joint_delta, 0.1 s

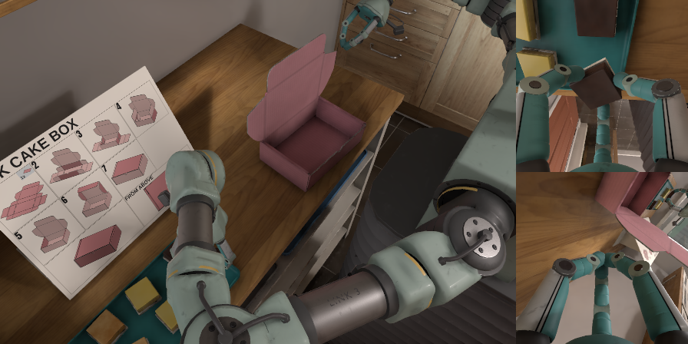R joints 76 70 -71 86 -71 88 84, 501 -320 1014, 14 80 -59, 10 58 81, 0, tips 0 -3 146, 2 7 147, -8 4 146. L joints 108 67 -109 115 -120 108 -46, 410 376 942, -4 5 -100, 53 -84 -7, 46, tips 0 24 145, 31 -14 146, -31 -15 146. Torso joints 330. Base. Camera 103 619 1686, 37 -50 -78, -79 -61 1

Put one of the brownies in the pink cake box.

R500500500500500500500533t500523484i472479473m529484475 L516474502517511505420485t500500500i491501498m510502498 B500500500
